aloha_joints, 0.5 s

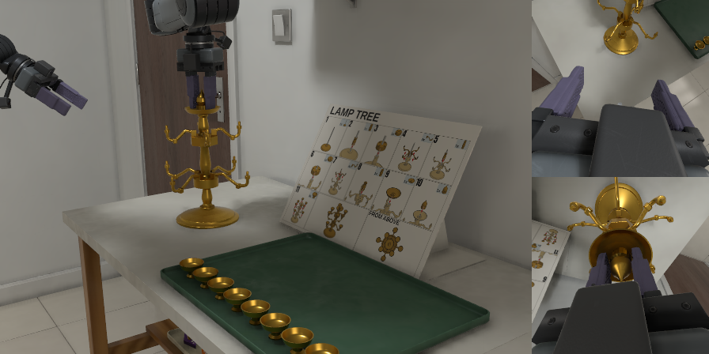R joints 12 -2 -47 82 85 -97 146, 394 -58 276, 2 0 -100, 7 100 0, 31. L joints 7 67 -62 99 -16 20 24, 309 238 275, 24 -77 -59, -95 -30 0, 94. Torso joints 782. Base. Camera -828 -702 450, 90 36 -25, 37 -93 -2
[0.121, 1.168, -1.077, 1.720, -0.280, 0.347, 0.415, 1.00, 0.213, -0.028, -0.818, 1.429, 1.480, -1.698, 2.546, 0.33, 0.782, 0.000, 0.000, 0.000]

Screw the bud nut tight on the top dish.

[0.121, 1.168, -1.077, 1.720, -0.280, 0.347, 0.415, 1.00, 0.203, -0.027, -0.810, 1.440, 1.443, -1.693, 2.491, 0.46, 0.782, 0.000, 0.000, 0.000]
